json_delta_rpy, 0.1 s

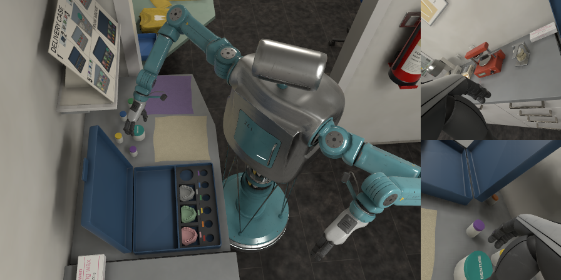R 347 -453 81, 0 0 -100, 98 18 0, 76, tips 15 2 124, 21 92 126, 4 92 125. L 329 415 419, 0 0 -100, -100 0 0, 96, tips 15 12 123, 21 -106 124, 4 -106 125. Base. Camera 827 399 1454, -40 -36 -84, -71 70 4

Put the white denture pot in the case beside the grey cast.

{"right": {"position": {"x": 1.1, "y": -1.2, "z": -3.0}}}
